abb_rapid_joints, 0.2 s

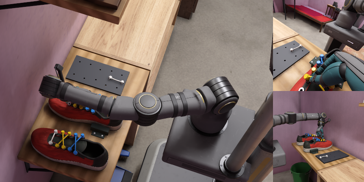R joints -42 87 -87 42 56 115 172, 524 72 99, 20 -41 -89, -97 -20 -13, 0, tips 13 32 105, 14 42 105, 5 37 56. Torso joints 459. Base. Camera 217 901 1515, 7 -54 -84, -95 -30 11
MoveAbsJ [-41.7,87.1,-86.8,42.2,56.1,115.0,171.6], vmax, fine, tool0;
g_MoveTo 0.0;
Set_thumb [12.6,32.5,105.3];
Set_index [14.1,42.3,105.1];
Set_middle [5.5,37.0,55.9];
Set_torso [458.6];
Set_base [0.0,0.0,0.0];

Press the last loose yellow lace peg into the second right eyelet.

MoveAbsJ [-41.8,87.3,-86.6,42.4,56.2,114.7,171.7], vmax, fine, tool0;
g_MoveTo 0.4;
Set_thumb [13.6,42.5,102.4];
Set_index [15.1,34.6,102.2];
Set_middle [5.5,37.0,54.9];
Set_base [0.1,-0.1,0.0];
